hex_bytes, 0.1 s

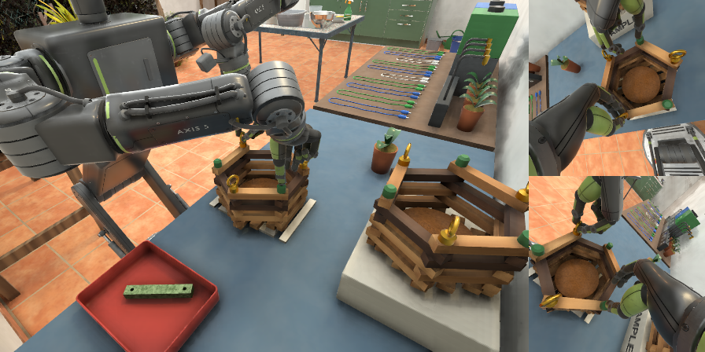R 35 334 438, -1 100 -1, 40 2 92, 34, tips 16 22 125, 24 71 126, 7 72 126, -10 40 66, -21 39 60. L -60 330 583, -33 94 11, -89 -35 29, 2, tips 16 -38 124, 24 -54 126, 6 -55 125, -10 -40 60, -21 -39 55. Base. Camera 482, -2 62 78, 100 3 0

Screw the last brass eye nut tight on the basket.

800800800800800800A8F80080080080080080080080080080080080080080080080C803802806722A6FFFF8008008008008008008008008008017FB7EF800800800800800800
